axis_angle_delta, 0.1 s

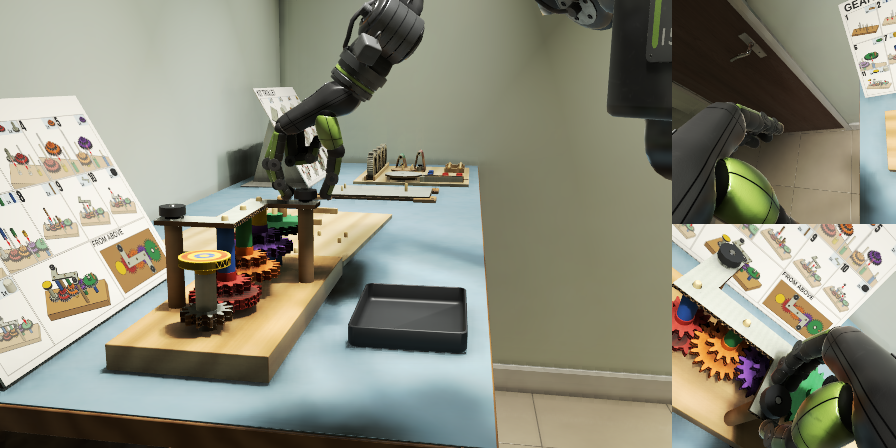R 385 -342 972, 0 0 -100, 87 -49 0, 34, tips 15 22 124, 24 71 126, 7 71 125, -10 40 66, -21 39 60. L 424 -45 1272, 0 0 -100, -100 0 0, 96, tips 15 12 123, 21 -106 124, 4 -106 125, -13 -107 122, -28 -104 102. Base. Camera 665 493 1108, -35 -91 -20, -93 36 0

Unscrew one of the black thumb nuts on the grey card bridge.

right position: 0.2 0.1 0.0; rotation: 0.00 0.00 -1.00 24.1; gripper: 3.3; thumb: 0.0 0.0 0.0; index: 0.0 0.0 0.0; middle: 0.0 0.0 0.0; ring: 0.0 0.0 0.0; little: 0.0 0.0 0.0
left position: 0.0 0.0 0.0
base: 0.0 0.0 0.0
